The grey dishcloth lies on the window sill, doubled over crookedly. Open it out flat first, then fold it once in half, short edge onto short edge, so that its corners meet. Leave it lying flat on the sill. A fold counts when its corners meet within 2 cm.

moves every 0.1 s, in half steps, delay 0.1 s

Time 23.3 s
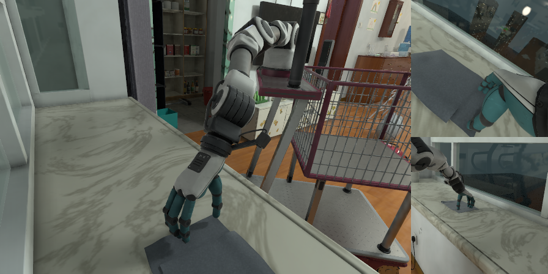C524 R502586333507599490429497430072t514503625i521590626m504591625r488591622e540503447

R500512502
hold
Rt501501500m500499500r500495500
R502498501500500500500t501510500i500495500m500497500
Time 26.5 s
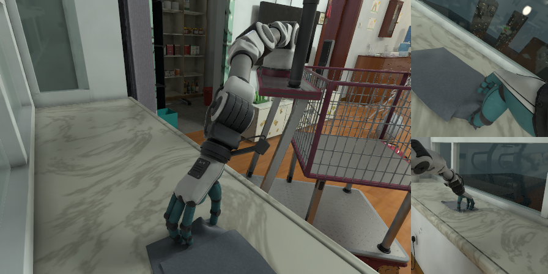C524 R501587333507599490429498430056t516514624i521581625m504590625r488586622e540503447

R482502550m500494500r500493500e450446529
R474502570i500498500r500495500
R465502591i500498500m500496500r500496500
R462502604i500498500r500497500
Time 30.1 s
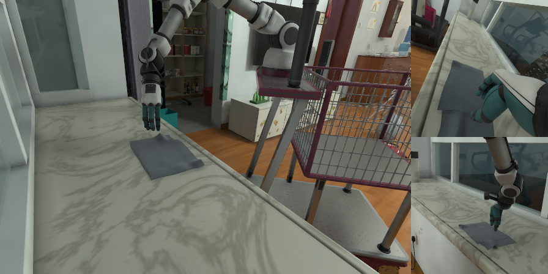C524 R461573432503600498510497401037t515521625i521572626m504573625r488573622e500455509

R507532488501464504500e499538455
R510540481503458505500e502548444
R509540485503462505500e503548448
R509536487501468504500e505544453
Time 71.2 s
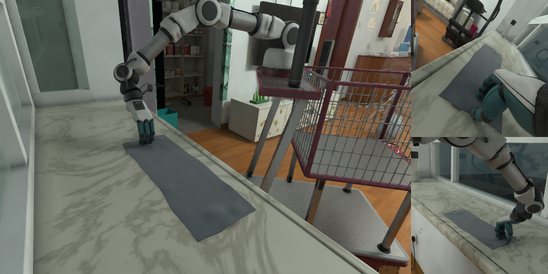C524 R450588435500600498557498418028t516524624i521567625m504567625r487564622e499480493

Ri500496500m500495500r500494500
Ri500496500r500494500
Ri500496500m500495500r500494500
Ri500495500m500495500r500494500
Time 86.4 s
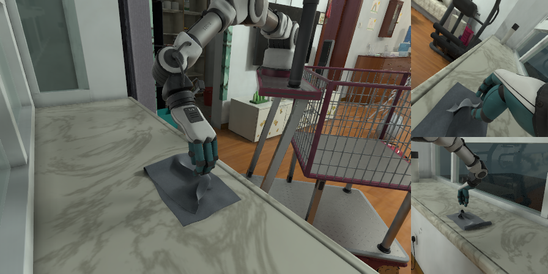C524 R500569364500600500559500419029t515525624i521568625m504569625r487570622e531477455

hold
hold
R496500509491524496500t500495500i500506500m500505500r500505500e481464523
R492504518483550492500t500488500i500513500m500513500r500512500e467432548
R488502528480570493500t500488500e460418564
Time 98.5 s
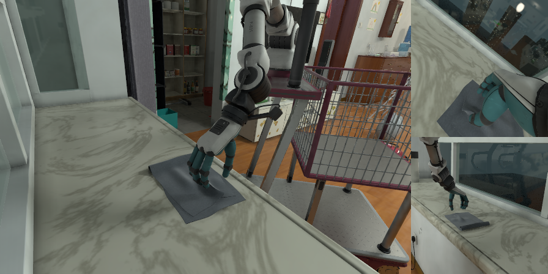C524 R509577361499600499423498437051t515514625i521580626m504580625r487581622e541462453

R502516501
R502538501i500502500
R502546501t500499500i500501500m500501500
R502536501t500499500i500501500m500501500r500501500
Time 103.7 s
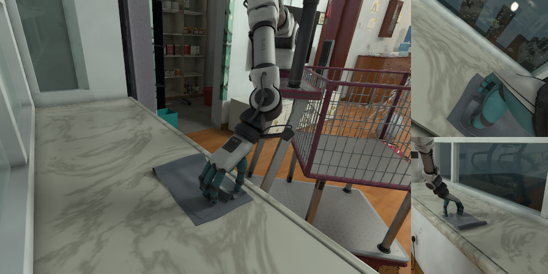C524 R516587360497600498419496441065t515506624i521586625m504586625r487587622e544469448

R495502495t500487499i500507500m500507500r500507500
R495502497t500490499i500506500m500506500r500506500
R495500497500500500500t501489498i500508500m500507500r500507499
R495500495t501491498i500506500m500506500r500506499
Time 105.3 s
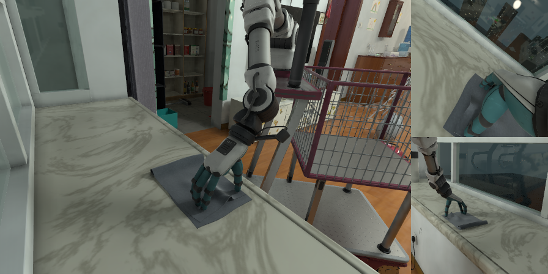C524 R513587358498600499420498440096t516494624i521604625m504606626r487604621e543471449

R491440513500494500500t500499500m500498500
R481436523500490500500t500495499
R478448528
R486466524
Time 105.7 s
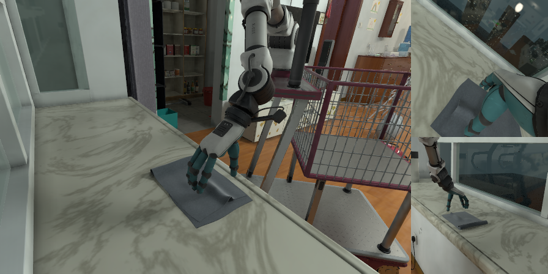C524 R510575362498600499422498437096t515491624i521604625m504605626r487604621e540461454

R491482515
Rt500499500
hold
hold
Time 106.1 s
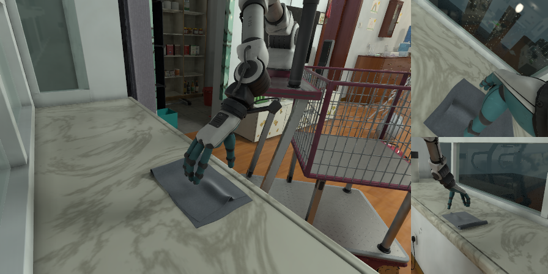C524 R509574364498600499422498437096t515490624i521604625m504604626r487604621e539459455

R509498502500482500500t500508501i500494501m500495500r500494500
R515500500500466500500t500511501i500487501m500489500r500488500
R520500499500454500500t500513500i500487500m500489499r500488500
R524502498500446500500t500510499i500490499m500489499r500488500
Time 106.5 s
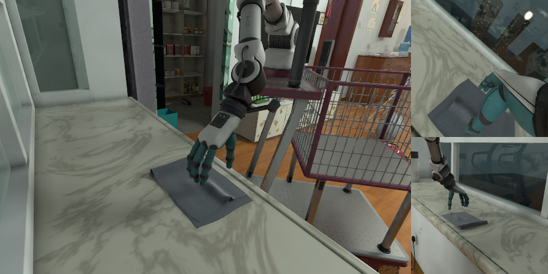C524 R511574364498600499437498422078t515500625i521592626m504595626r487594621e537458457

R524500498500444498500t500510500i500490500m500488500r500488500
R522500498500446498500t500515500i500488500m500488500r500488500
R522498498500450498500t500514500i500488500m500488500r500488500e455518526
R520500499498452500500t500511500i500488500m500488500r500488500e423542544
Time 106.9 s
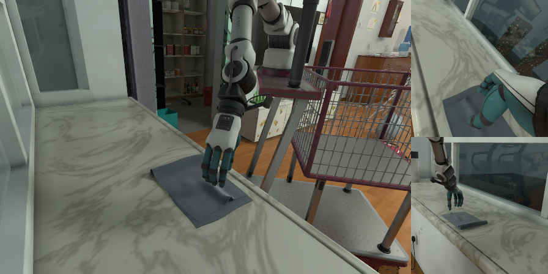C524 R516575363499600499472499404049t515516624i521578626m504581625r487579622e532459460

R518498499498454500500t500509500i500489500m500488500r500489500
R522496497500454498500t500507500i500495500m500495500r500495500
R524496496500448498500t500502500i500496500m500495500r500496500
R524496498500442498500i500499500m501500500
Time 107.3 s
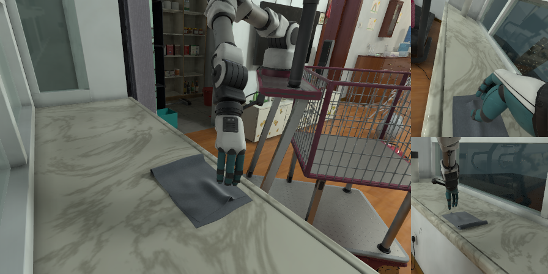C524 R520575362500600499507499400031t515524624i521569626m504571625r487570622e512476473

R524498498498440499500t500507498i500494498m500497499
R522502498498440499500t500502500i500499500m500498500
R520510499500448500500t500509498i499495499m500497499
R520516499500456500500t500500501i500500501m500498501r500498500
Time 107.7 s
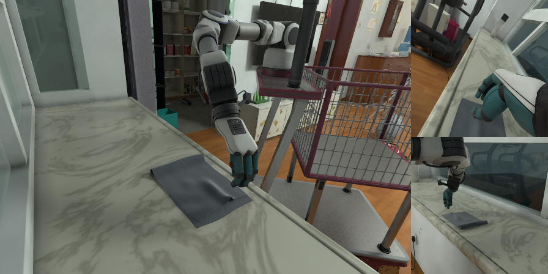C524 R524576361501600498546498411024t515528624i521566625m504568625r487568622e507498477

R515512500500472500500t500508498i500496499m500498499
Rt500498501i500502501m500499501
hold
R502500500
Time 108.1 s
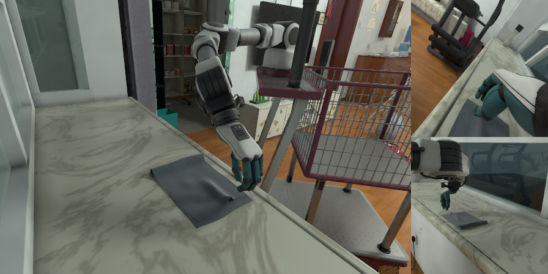C524 R526578361501600498557498418021t515530624i521565625m504566625r487566622e508503475

R502518500
R502538501
R500544502e506538499
R502536501
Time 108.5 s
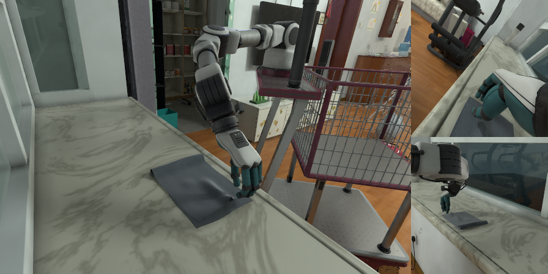C524 R526585361501600499556498417023t515528624i521566626m504566626r487566622e509507474

R502522501
Rt500502500i500497500m500497500r500498500
R504504499t500507499i500495499m500497499r500494500
R505502497t500503500m500496499r500497500
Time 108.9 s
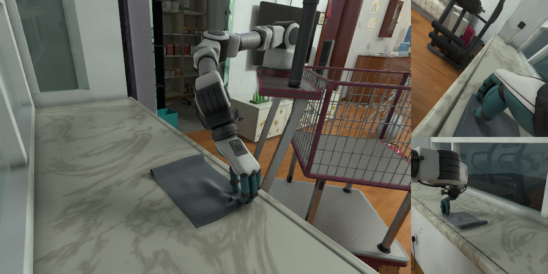C524 R526587361501600499556498417021t515529624i521565626m504565626r487565622e510509474

R505502497t500503499i500497499m500498499r500494500
R505502497t502516495i500490497m500495498
Rt500503499i500499500m500499500
R504500499t502517494i500492497m500496499
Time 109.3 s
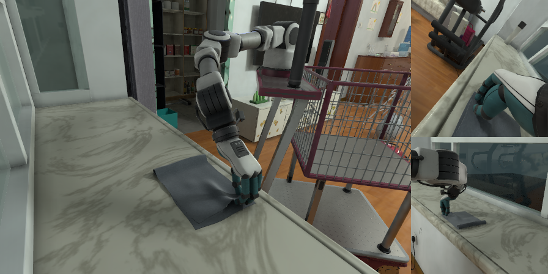C524 R527588360501600499556498417004t516540621i521557624m504560624r487558622e511510473

R502498500t503525487i499485493m500492497r500498500
R502496500t504527486i499484493
R502480500t502514493i499491496m500497498r500501500
R500460502t501495503i500501500m500506502r500506500
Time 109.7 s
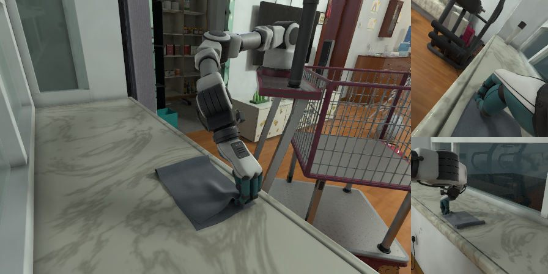C524 R527587360501600499556498417000t515549618i520556623m504554622r487557622e511509473

R485446516t500477506i501513502m500514503r501510500
R468444535500502500500t500475506i501513502m500514503r500511500
R455452544502510501500r500508500
R452464547502520501500
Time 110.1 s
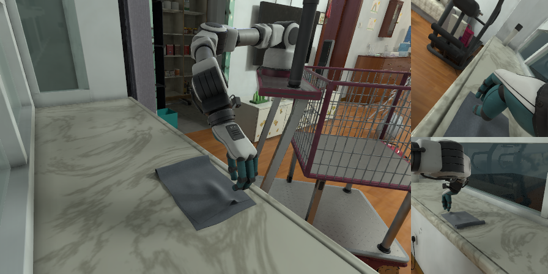C524 R521577366500600499554499416027t515526624i521568625m504569625r487569622e505500480

R461476541502524501500e470462545
R469484533502520500500
R485492516502512500500
R496496507
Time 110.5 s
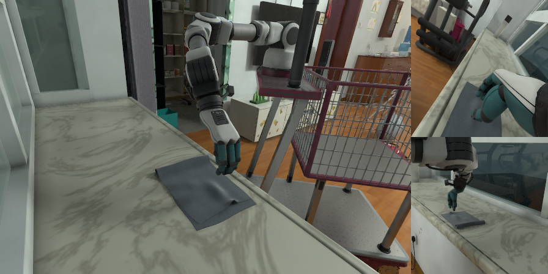C524 R514574372500600500542500409031t515523624i521569625m504570625r487570622e500494487

hold
R500496502
R499496504t500505500i500495500m500496500r500495500
R485498529498498500500m500495500
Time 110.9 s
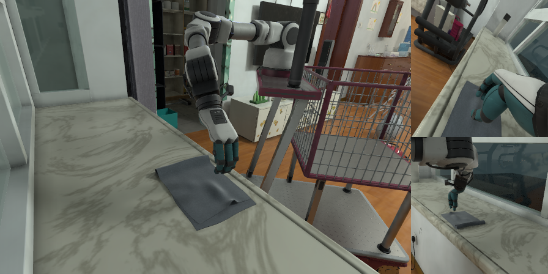C524 R514574373500600500541500409030t515524624i521569625m504569625r487569622e500494487

R467500558496494499500t500505500i500495500r500495500
R457500575495492497500t500504500i500496500m500495500r500496500
R456500577495492497500t500504499i500497499m500499500
R455500575495492497500t501517495i500490497m500495498
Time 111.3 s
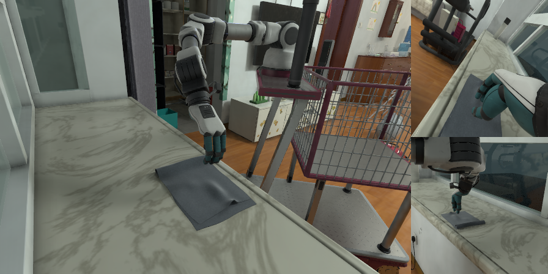C524 R506574386501600497546497411018t515530624i521562625m504563625r487563622e494496502

R454502578497492497500t500504499i500497499m500499499e475528581
R455502575497492497500t501513496i499492498m500495499e480530577
R458506572498492499500t499493503i500504502m500500502r500499500e485530572
R479522538t500500501i500501500m500500501
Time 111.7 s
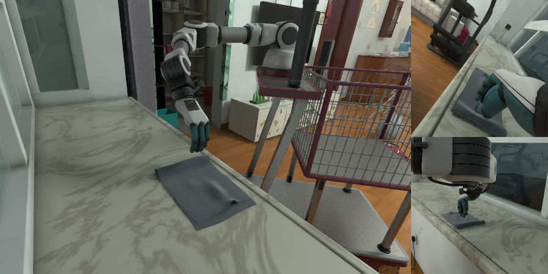C524 R496575402503600494551493414002t516541621i520556624m504560624r487563622e489501518

R499544504500498500500t499491503i501505502
R515544480
R515532478500500500500i500503501
R515522478
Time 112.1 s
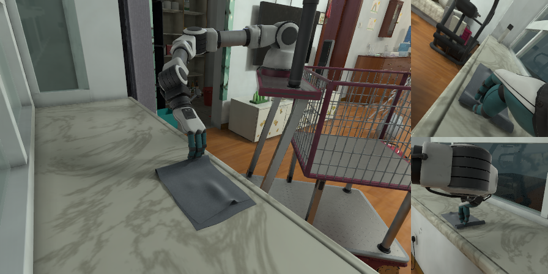C524 R497584400504600494551493414013t515533624i521561625m504561625r487562622e490507516

R512518481t500499500m500501500
R511516485
R510510489t500495500i500504500m500505500r500505500
R508504490t500494500i500505500m500505500
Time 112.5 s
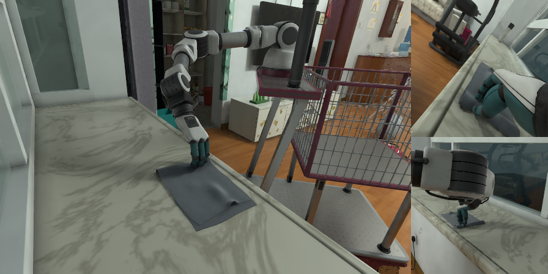C524 R499587397504600494551493414017t515531624i521562625m504562625r487563622e491509512

R508502490t501494500r500505500
R508502490t501489500i500508500m500507500r500507500
R510502489t501492500i500505500m500505500r500504500
R510500489t501486499i500510500m500510500r500510500
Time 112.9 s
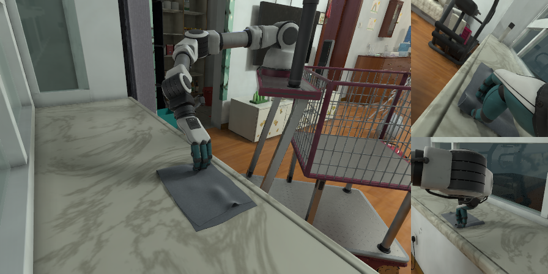C524 R500587394503600494551493414034t515521624i521570625m504570625r487571622e492509509

R510500489t501491499i500504500m500505500r500505500
R510500489t501484499i500511500m500511500r500512500
R508500490t501490500i500505500m500506500r500505500
R508498490t501484499i500512500m500512500r500512500
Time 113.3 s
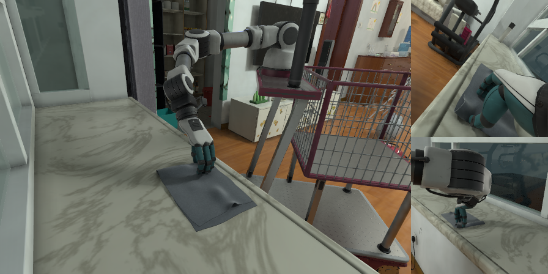C524 R502587392503600494551494414058t515507623i521580625m504581625r487581622e492508507

R508498490t501489500i500507500m500506500r500506500
R508498490t501484499i500512500m500512500r500512500
R508498490t500490499i500507500m500507500r500507500
R508498490t500486498i500511500m500512500r500512500
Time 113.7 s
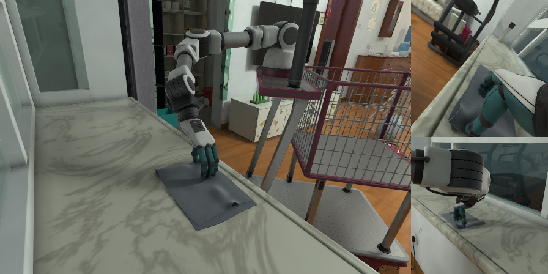C524 R503587390503600494551494414086t516491623i521592626m504592625r487593622e493508505

R508498490t500492499i500506500m500507500r500507500
R509496487t500490496i500508499m500511500r500510500
R510496489t500496498i500506499m500506500
R506494492t499499500i500507499m500506500r500506499
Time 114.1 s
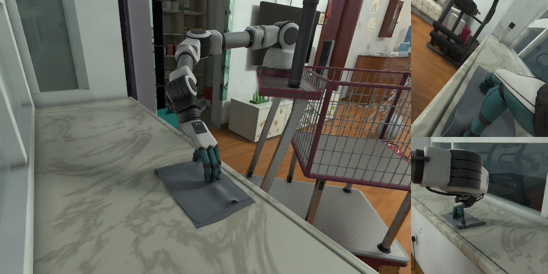C524 R505587387503600494551493414096t516480619i521602625m504603625r487604622e494508502

R501492498t499506503
R500474502t499507503e498494507
R500452502t500510504i500496501m500495500r500495500
R493436504t500515503i500488501m500488500r500487500
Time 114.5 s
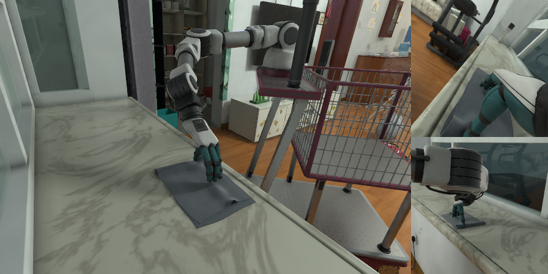C524 R504582387503600494551493414096t515487623i521603625m504605625r487605621e494506503

R487436505t500512502m500488500r500487500
R481446507507508502500t500512501i500492499m500490500r500495500
R481460505512516505500t500507500i500500499r500496500
R488478501510514506500t500498500i500501500m500499500
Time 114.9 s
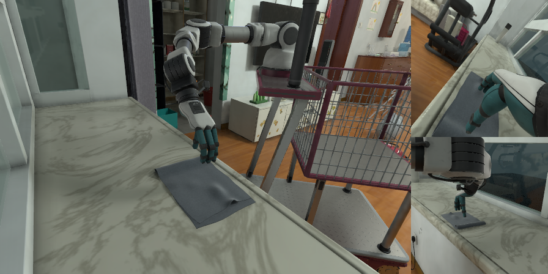C524 R501572388501600498546498411073t515503626i521592625m504591625r487594621e493495503

R496490501t500510500i500491500m500495499
Rt500499499i500498500m500499500
Rt500497498m500501500
Rt500494498m500502500
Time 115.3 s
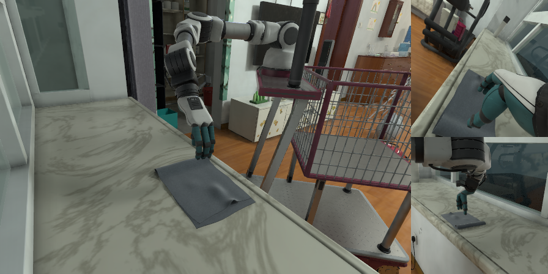C524 R500571388500600500544500410071t515503625i521589626m504590625r487591621e493493503

Rt500502500i500498500m500499500
R502498500t501520501i500488500m500494500
R504500499t500505500i500498500m500499500
Rt500497499i500504500m500502500
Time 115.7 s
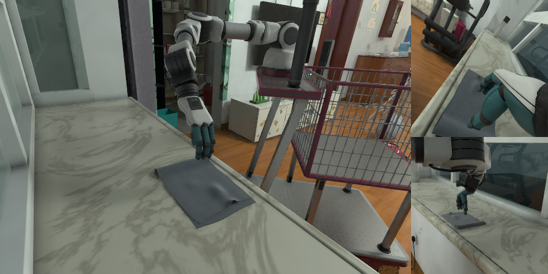C524 R500571388500600500544500410057t516513626i521583626m504587625r487591621e493493503

hold
hold
hold
R517486494500524500500t500489500i500510500m500510500r500510500
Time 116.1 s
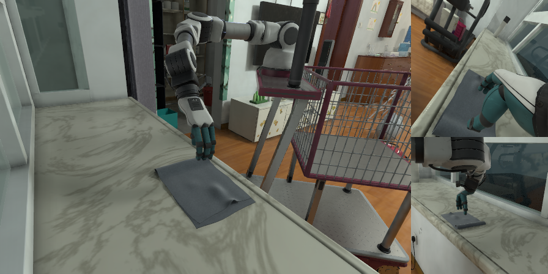C524 R500571388500600500544500410072t515504624i521590626m504590625r487591621e493493503

R533478485500546500500t500484499i500512500m500516500r500512500e515410484
R541472481500552502500e530380465
R537476484500550500500i500507499r500507500e550366446
R535476485500548500500r500505500e580356426
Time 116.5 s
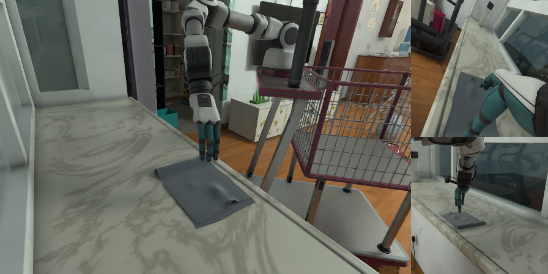C524 R507567385500600500511500401096t515488623i521603625m504606625r487604621e500470496

R532478488500544500500e604362412
R528478489500538500500e610386414
R520480491500532500500e596420432
R519484493500530500500
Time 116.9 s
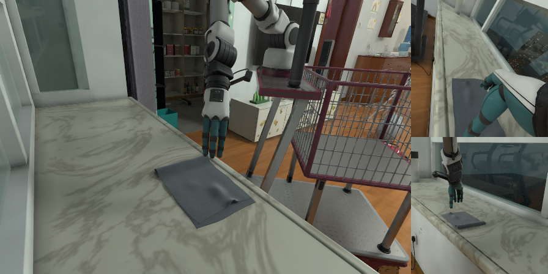C524 R512563382500600500484500401096t515488623i521604625m504606625r487607621e521446479

R521484493500528500500
R520484491500530500500
R522484490500530500500
R533478485500544502500
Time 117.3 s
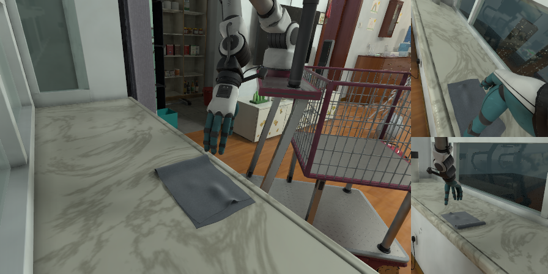C524 R516561380501600500463500407096t515488623i521604625m504606625r487607621e524444478

R548468478500566502500
R553464474500572502500
R548468479500568500500
R532478488500546500500
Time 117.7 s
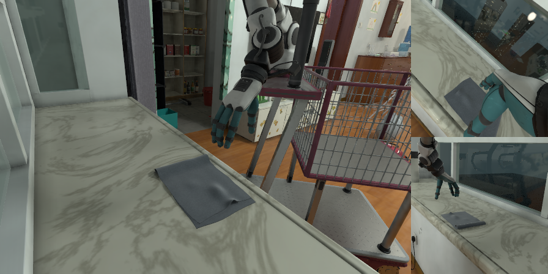C524 R526555376500600500424500434096t515488623i521604625m504606625r487607621e534442469

R516490496
hold
hold
hold
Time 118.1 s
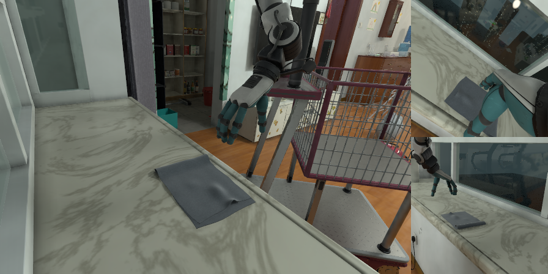C524 R527554375500600500420500441096t515488623i521604625m504606625r487607621e536442468

hold
hold
hold
hold
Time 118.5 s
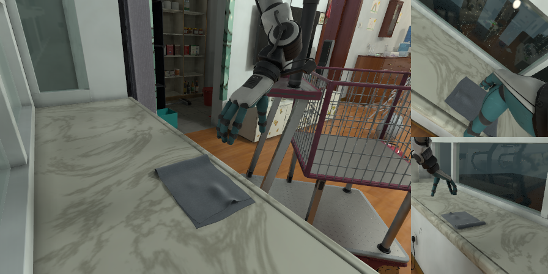C524 R527554375500600500420500441096t515488623i521604625m504606625r487607621e536442467

hold
hold
hold
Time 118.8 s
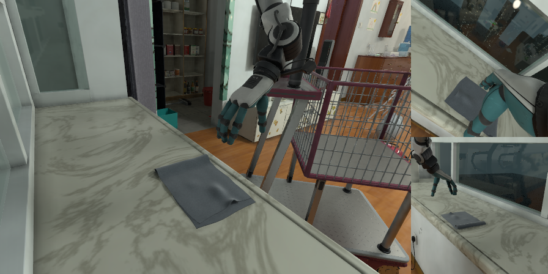C524 R527554375500600500420500441096t515488623i521604625m504606625r487607621e536442467

hold
hold
hold
hold
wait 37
done
